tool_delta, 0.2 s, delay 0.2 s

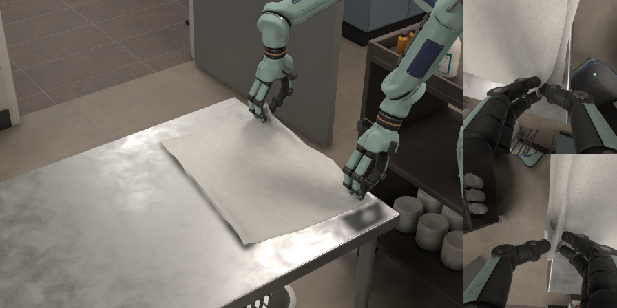R 122 1165 1920, 2 100 2, -82 3 -57, 20, tips 0 8 164, 15 50 178, -15 51 178. L 313 1157 1518, -32 92 -22, 75 39 53, 0, tips 0 10 175, 15 -8 176, -15 -7 176. Camera 1191, 0 57 82, 100 0 0

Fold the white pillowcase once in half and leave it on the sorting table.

R500500509500500500499t500500500i500500500m500500500 L500500500t500498499i500502499m500501500
